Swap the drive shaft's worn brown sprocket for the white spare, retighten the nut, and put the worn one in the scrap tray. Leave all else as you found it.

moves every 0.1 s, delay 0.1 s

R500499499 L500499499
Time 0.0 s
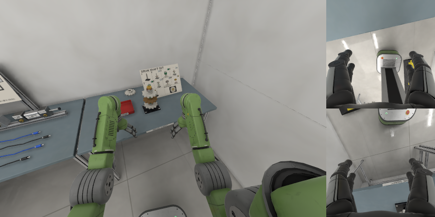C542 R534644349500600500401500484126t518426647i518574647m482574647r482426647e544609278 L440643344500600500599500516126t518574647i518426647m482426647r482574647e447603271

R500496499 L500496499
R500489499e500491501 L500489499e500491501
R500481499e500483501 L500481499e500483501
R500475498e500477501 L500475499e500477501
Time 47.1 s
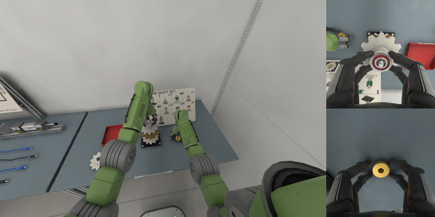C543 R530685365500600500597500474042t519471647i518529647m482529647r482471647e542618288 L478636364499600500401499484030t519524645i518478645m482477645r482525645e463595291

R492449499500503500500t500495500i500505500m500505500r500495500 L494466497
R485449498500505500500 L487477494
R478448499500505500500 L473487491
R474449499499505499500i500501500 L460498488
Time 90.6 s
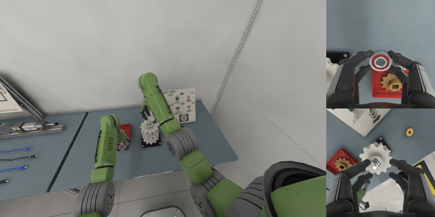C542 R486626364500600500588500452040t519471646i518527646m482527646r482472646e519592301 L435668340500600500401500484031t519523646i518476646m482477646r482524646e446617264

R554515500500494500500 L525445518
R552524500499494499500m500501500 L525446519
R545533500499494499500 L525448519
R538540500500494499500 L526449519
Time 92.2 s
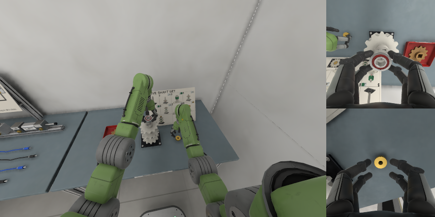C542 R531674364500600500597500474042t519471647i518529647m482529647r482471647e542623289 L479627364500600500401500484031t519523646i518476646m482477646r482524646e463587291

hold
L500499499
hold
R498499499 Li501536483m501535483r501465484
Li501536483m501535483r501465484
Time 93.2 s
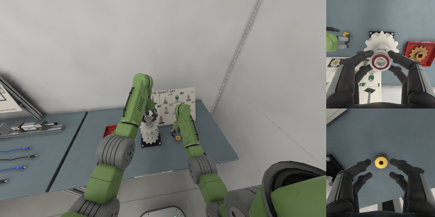C543 R530674365500600500597500474042t519471647i518529647m482529647r482471647e542623289 L478627364500600501401500484031t519523646i518476646m482477646r482524646e463587291

R501521498 L499511499i501536483m501535484r501465484
R500522498 L499512499499500500500i501536483m501535483r501465483
R500516499 L499509499i501536483m501535483r501465483
R500511499 L499506499i502536483m502535484r502465484
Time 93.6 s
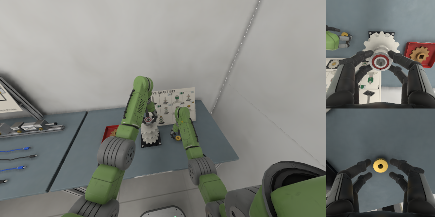C542 R531681365500600500597500474042t519471647i518529647m482529647r482471647e542626288 L478631364500600500401500484031t519523646i518476646m482477646r482524646e463590292

R500508499t500504500i500497500m500497500r500503500 L499505498i502536483m502535484r502465484
R499504499t500510500i500491500m500491500r500509500 L500505498i502536483m502535483r502465483
R500502499t500513500i500487500m500488500r500512500 L500504499500500500500i502536483m502535483r502465483
Rt500506500i500489500m500489500r500511500 Li502536483m502535483r502465483
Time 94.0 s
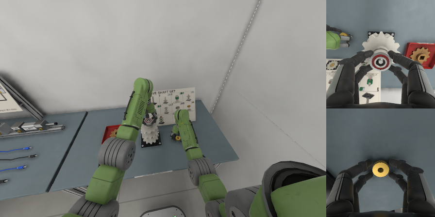C542 R531685365500600500597500474034t519476647i518526647m482526647r482474647e542627288 L478633364500600500401500484031t519523646i518476646m482477646r482524646e463592292

Rt500504500i500494500m500494500r500506500 Li502536483m502535483r502465483
Rt500506498i500494498m500494498r500505498 Li502536483m502535483r502465483
Rt500515494i500484493m500484493r500516493 Li502536483m502535483r502465483
Rt499518492i500477490m500478490r500522490 Li502536483m502535483r502465483
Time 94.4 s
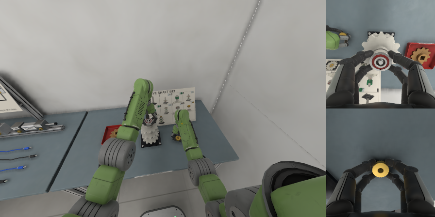C542 R531685365500600500597500474020t519482648i518518647m482518647r482482647e542627288 L478634364500600500401500484031t519523646i518476646m482477646r482524646e463592292

Rt499515493i500481491m500482492r500518492 Li502536483m502535483r502465483
Rt499513495i500482493m500484494r500516494 L501499499i502536483m502535483r502465483
Rm500484493r500515494 L501502499i502536483m502535483r502465483
Rm500483493r500516494 L501506498t499480493i501528489m501528489r501473489
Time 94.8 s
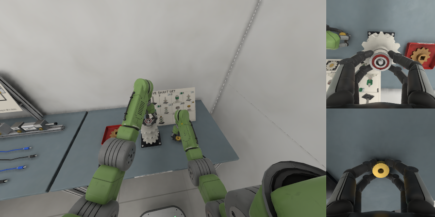C542 R531685365500600500597500474017t519484646i518517646m482517646r482483646e542627288 L478634364500600500401500484031t519523646i518476646m482477646r482524646e463592292

L501507499t500493498i501510497m501510497r501490497
L501504499t500501500i500499500m500499500r500501500
L500499499t500501500
Lt500501500i500498500m500498500r500501500
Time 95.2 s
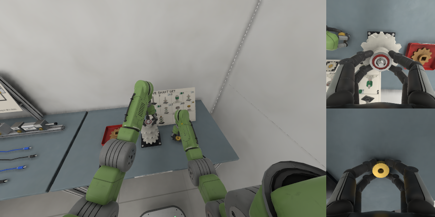C542 R531685365500600500597500474017t519484647i518517646m482517646r482483646e542627288 L478636364500600500401500484034t519525646i518475646m482475646r482526646e463594292

L500498499t500501500i500498500m500498500r500501500
R500496499 L500495498t500502500i500498500m500498500r500501500
R499480499500499500500 L500482498t500508499i500492500m500492500r500508500
R497460499500497500500 L498470498t499514499i500487500m500487500r500514500
R491447499500494500500 L490471496t499517500i500483500m500483500r500517500
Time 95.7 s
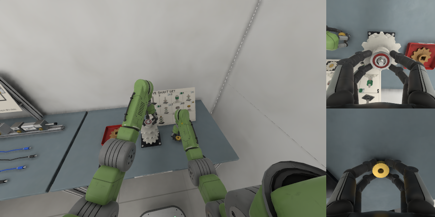C543 R531682364500600500597500475017t519484647i518517646m482517646r482483646e542626288 L478633364500600500401500484042t519529646i518471646m482472646r482529646e463592291

R484444498500491499500 L480481493t500513500i500485500m500485500r500514500
R476444498500490499500 L465493489
R471445499499489500500 L453500486t500503500
R469446499499489500500 L445504484
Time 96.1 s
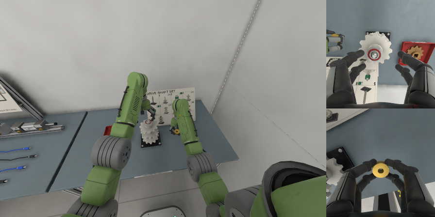C542 R525661364500600501599500485017t519484647i518517646m482517646r482483646e539617290 L470625362500600500401500484077t519547646i518453647m482454646r482547646e459586289

R469446499499489500500 L444504483
R469447498500489500500 L444504483
R467450498500489500500 L445504483
R461458497500490500500 L445504484e478507491
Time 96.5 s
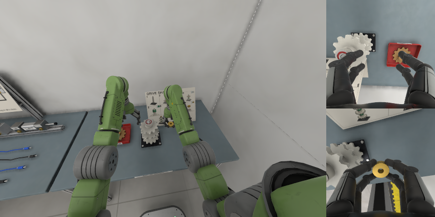C543 R513639365500600500600500501017t519484647i518517646m482517646r482483646e534601294 L448626356501600500401501484080t518548646i518452647m482453646r482548646e450588282

R455465498500490500500m500484494r500515495 L445504484e479508493
R449477498500490501500 L450504485
R446488498500490501500 L457503487
R452498497500491500500 L472502491
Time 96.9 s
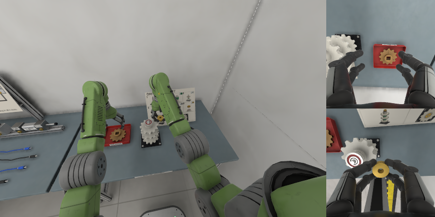C542 R495626364500600500599500516017t519484647i518517646m482517646r482483646e525589298 L426629350501600500401501484080t518548646i518452647m482453646r482548646e441592278

R463501498500493501500 L485500495
R480505498500496501500t500512495i500483493r500514494 L496499497
R494506498501498501500
R501505498
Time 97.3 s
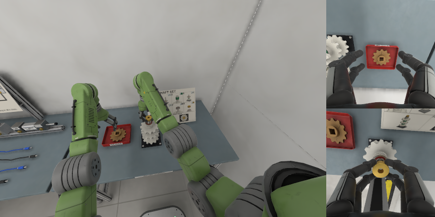C543 R479626364501600499597499526017t519484647i518517646m482517646r482483646e517587301 L418630348501600500401500484080t518548646i518452647m482453646r482548646e438592277

hold
hold
Rt499513495r500515494
hold
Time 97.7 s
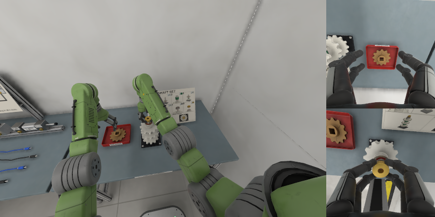C542 R478627364500600500596500526017t519484647i518517646m482517646r482483646e516589301 L418630348500600500401500484080t518548646i518452647m482453646r482548646e438592277

hold
R502499499
R503499499
hold
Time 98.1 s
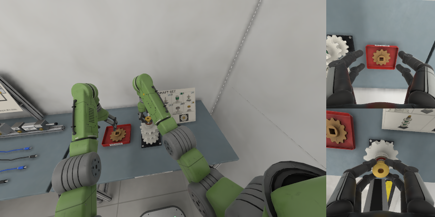C543 R478628364500600500596500526017t519484647i518517646m482517646r482483646e516589300 L418630348500600499401500484080t518548646i518452647m482453646r482548646e438592277

hold
hold
R501502499
R501506499
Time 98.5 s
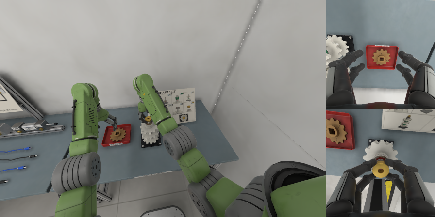C542 R479628364500600500596500526017t519484647i518517646m482517646r482483646e516589301 L418630348500600499401500484080t518548646i518452647m482453646r482548646e438592277

R501508498
R501507498
hold
hold
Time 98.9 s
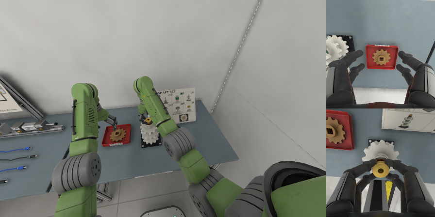C542 R478631364500600500596500526017t519484647i518517646m482517646r482483646e516592300 L418630348500600499401500484080t518548646i518452647m482453646r482548646e438592277

R501501499500523500500
R501501499500546500500
R501500499500557500500
R501500499500558501500
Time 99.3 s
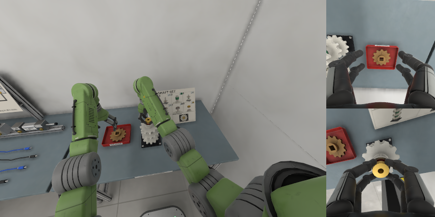C542 R478631364500600501599500485017t519484647i518517646m482517646r482483646e516593301 L418630348500600500401500484080t518548646i518452647m482453646r482548646e438592277

R501501499500558501500
R501501498500558500500
R501500498499558500500
R501501498499558500500
